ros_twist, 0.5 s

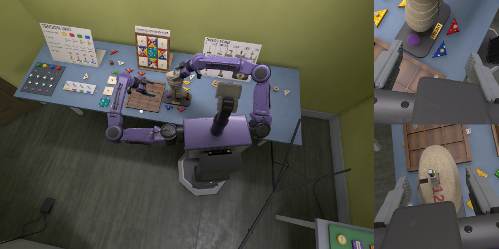R 491 189 327, 18 69 -71, 97 -26 -1, 77. L 442 351 248, 7 -70 -71, -100 -9 0, 89. Base. Camera -251 170 1331, 36 -2 -93, -8 -100 -1

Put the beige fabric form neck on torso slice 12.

right_twist: {linear: {x: -0.019, y: -0.212, z: -0.005}, angular: {x: -0.07, y: 0.04, z: -0.11}}
right_gripper: {position: 0.062}
left_twist: {linear: {x: 0.000, y: 0.001, z: 0.000}, angular: {x: 0.00, y: 0.00, z: 0.00}}
left_gripper: {position: 0.089}
cmd_vel: {linear: {x: 0.000, y: 0.000}, angular: {z: 0.000}}
